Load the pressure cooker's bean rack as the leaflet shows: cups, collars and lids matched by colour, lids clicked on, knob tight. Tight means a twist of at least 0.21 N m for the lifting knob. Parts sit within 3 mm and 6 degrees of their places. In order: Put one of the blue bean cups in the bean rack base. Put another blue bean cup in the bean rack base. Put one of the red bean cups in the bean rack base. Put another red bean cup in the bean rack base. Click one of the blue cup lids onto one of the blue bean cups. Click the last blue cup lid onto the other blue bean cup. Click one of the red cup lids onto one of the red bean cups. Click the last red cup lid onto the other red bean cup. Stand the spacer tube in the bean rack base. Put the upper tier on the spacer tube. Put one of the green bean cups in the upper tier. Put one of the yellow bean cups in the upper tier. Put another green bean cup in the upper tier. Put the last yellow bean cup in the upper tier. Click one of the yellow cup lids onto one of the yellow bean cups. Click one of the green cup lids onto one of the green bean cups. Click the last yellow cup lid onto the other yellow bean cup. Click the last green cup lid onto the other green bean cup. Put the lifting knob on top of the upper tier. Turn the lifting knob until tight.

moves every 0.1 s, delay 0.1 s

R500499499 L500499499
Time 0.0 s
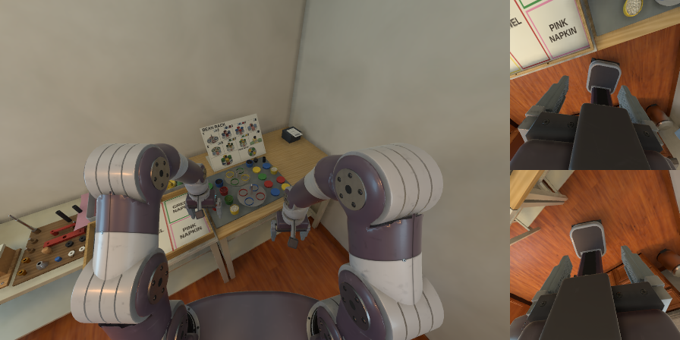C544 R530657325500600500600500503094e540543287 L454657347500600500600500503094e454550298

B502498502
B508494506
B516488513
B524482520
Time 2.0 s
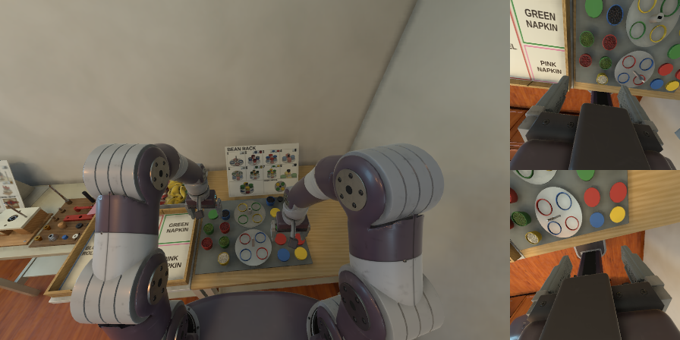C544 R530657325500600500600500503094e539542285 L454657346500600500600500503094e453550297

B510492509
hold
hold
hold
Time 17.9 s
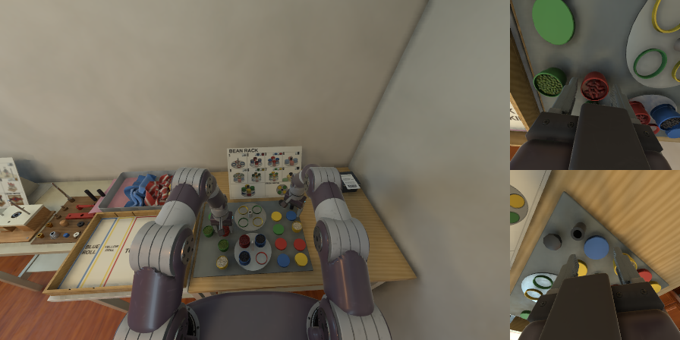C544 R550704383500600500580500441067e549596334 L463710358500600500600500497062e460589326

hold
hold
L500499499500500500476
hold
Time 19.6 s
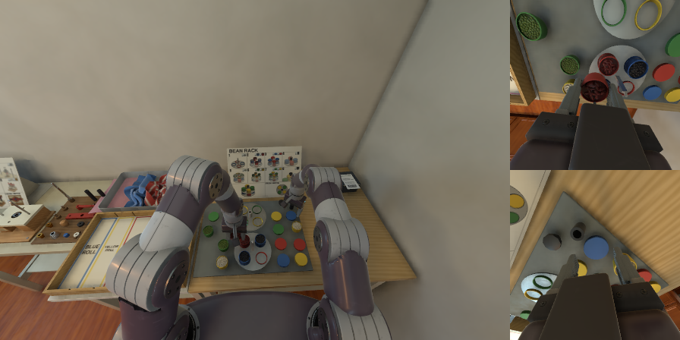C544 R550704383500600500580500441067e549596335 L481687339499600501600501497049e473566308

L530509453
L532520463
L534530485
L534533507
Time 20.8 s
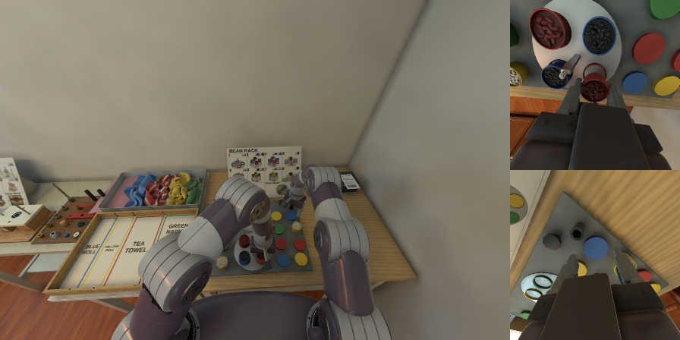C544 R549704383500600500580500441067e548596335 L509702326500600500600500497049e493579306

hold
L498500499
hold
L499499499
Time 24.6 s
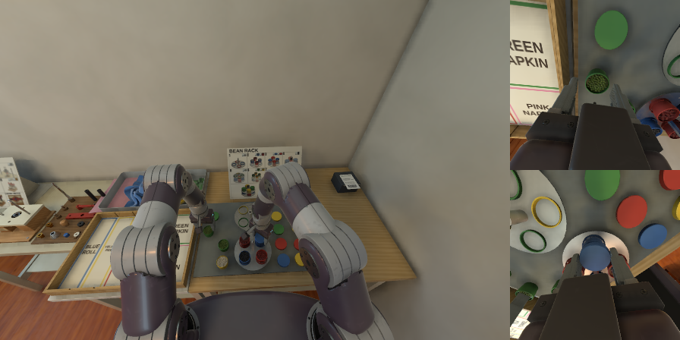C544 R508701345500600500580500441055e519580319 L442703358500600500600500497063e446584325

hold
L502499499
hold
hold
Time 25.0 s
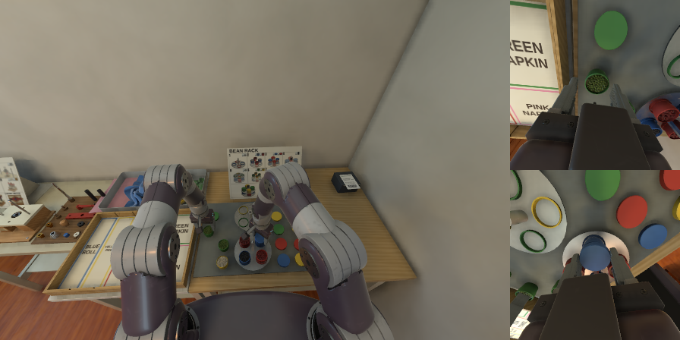C544 R508701345500600500580500441055e519580319 L443703358500600500600500497063e446584324

hold
R500503500
R499507500
R499508500
R500507500
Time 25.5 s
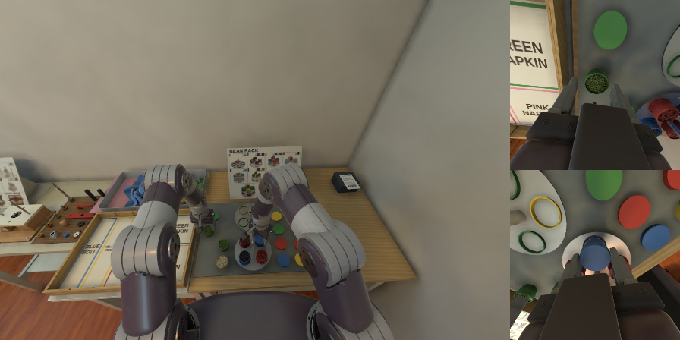C544 R507703345500600500580500441055e519581320 L443703358500600500600500497063e446584324

R501507499
R501508499
R500507499
hold
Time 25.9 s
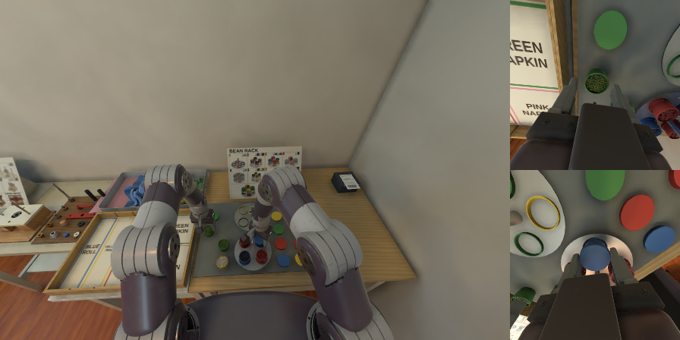C544 R507706346500600500580500441055e519584321 L443703358500600500600500497063e446585325

R500495500
R500484500
R500483500
hold
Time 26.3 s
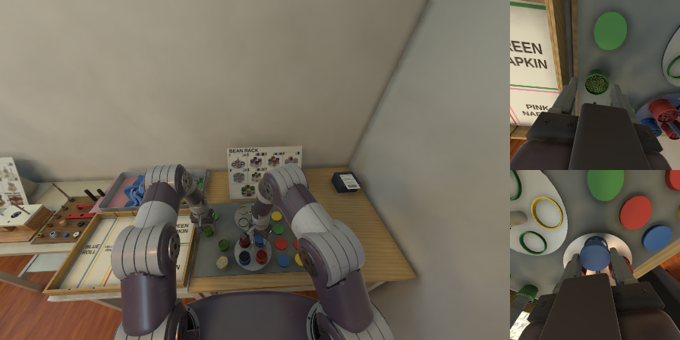C544 R507702345500600501580500441055e519581319 L443703358500600500600500497063e447585324

R501497498
hold
hold
R501505499
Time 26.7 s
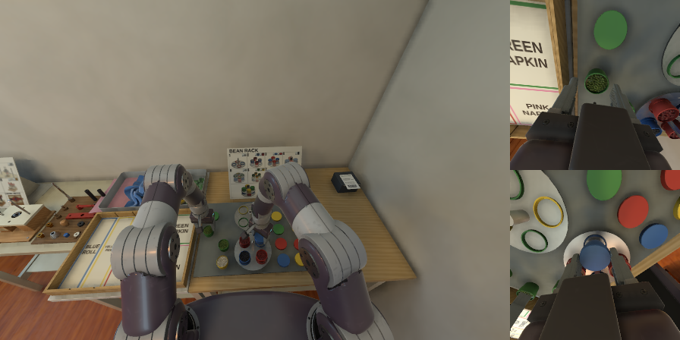C544 R507701345500600500580500441055e519580319 L443703358500600500600500497063e446584325

R501510499
R501509499
R501507499
R500504499
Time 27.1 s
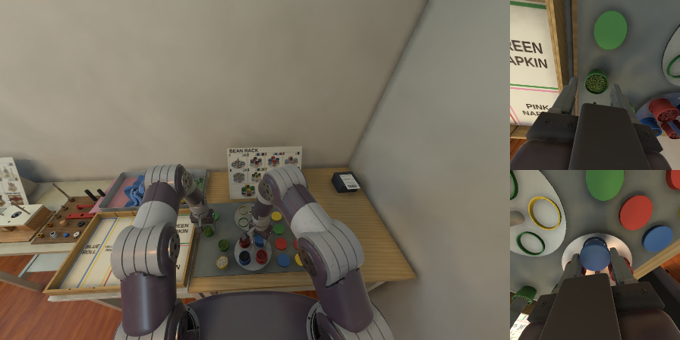C544 R508705345500600500580500441055e519582320 L443703358500600500600500497063e446584324

R500502499500500500514
R501500499500500500509
hold
hold
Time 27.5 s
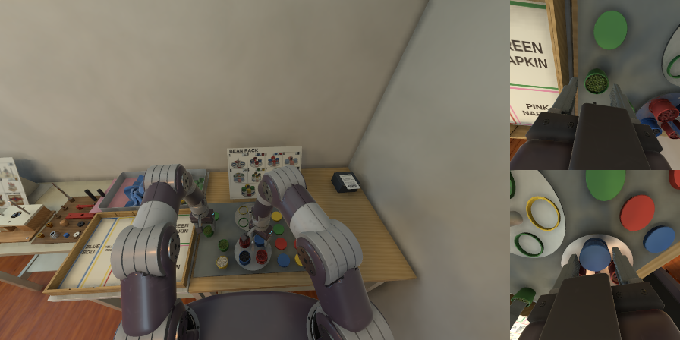C544 R508706345500600500580500441064e519584321 L443703358500600500600500497063e447584324

R500498499
R501489498
R504479495500500500503
R515476487
R527481479
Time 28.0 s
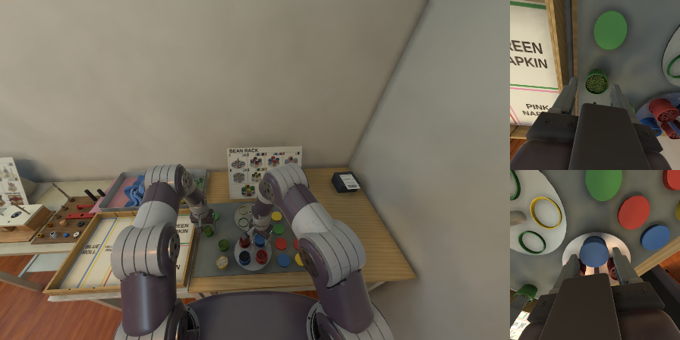C544 R508701345500600500580500441067e520580319 L443703358500600500600500497063e447584324

R535489474
R538498471
R537507470
R534513470e518505508 Le500501499
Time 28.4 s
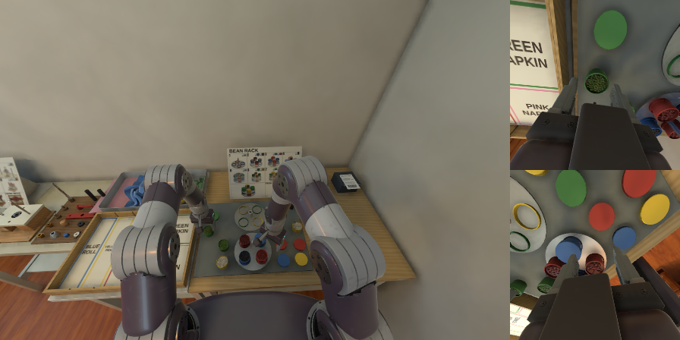C544 R521696335500600500580500441067e528572316 L443703358500600500600500497063e446585325

R526516477
R517516485
R509510492
R503503497
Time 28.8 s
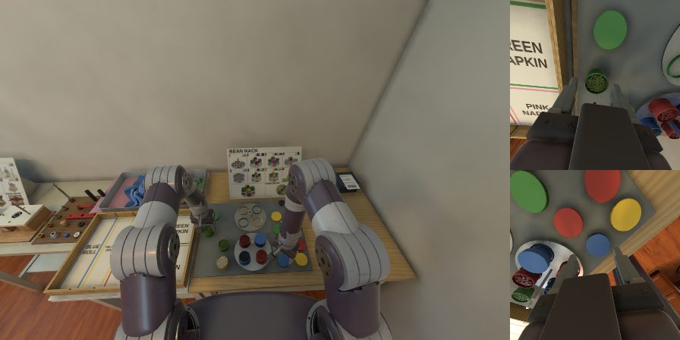C544 R532703326500600500580500441067e533576319 L443704358500600500600500497063e446585324

hold
hold
R501511499
R501523499
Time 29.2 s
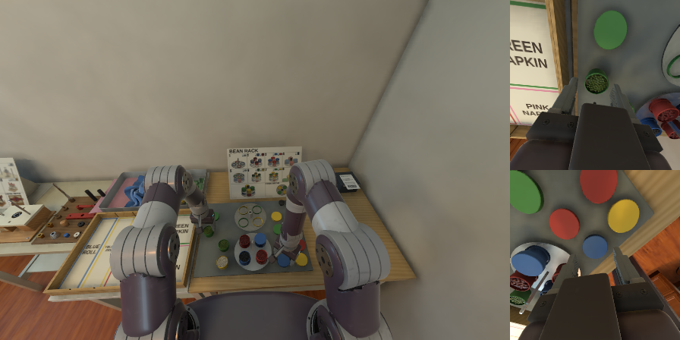C544 R533704325500600500580500441067e534577320 L443703358500600500600500497063e446585324

R502524499
R502518499
R501511499
R500505499
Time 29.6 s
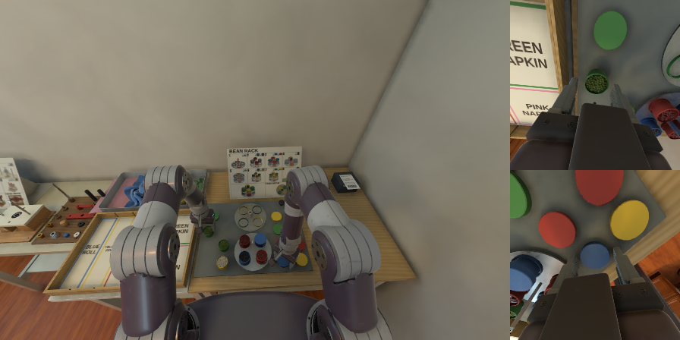C544 R534713325500600500580500441067e534586324 L443704358500600500600500497063e446585324

hold
hold
R500500499500500500478
Re500500507
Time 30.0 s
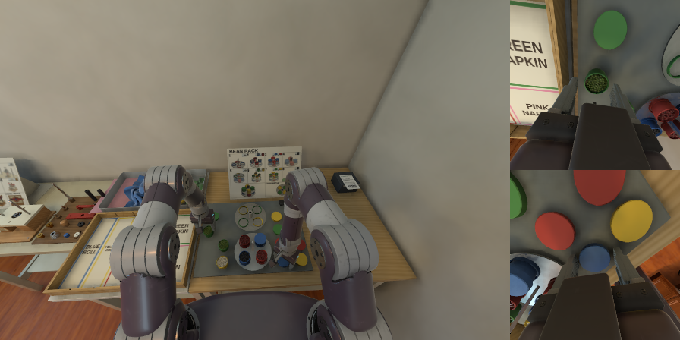C544 R533715325500600500580500441067e533588324 L443703358500600500600500497063e446585324

R500499499
hold
R500497499
R499487499
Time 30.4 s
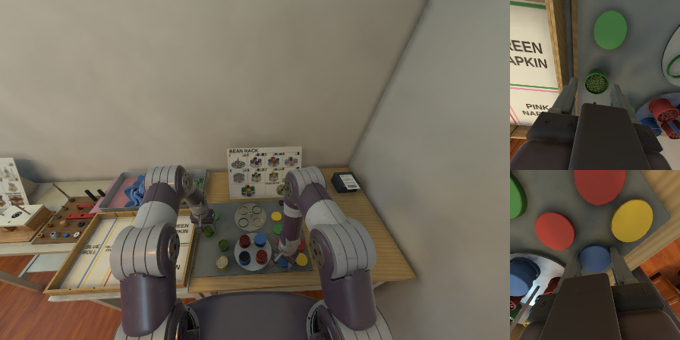C544 R533715325500600500580500441055e533588325 L443703358500600500600500497063e446585324

R495474500
R484463499
R472458497
R461462495
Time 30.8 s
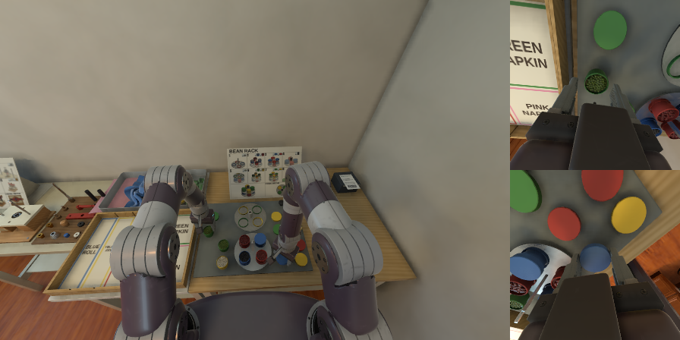C544 R530705325500600500580500440055e531578320 L443703358500600500600500497063e446585324

R454472494
R448483493500500500500
R445492491
R444505491
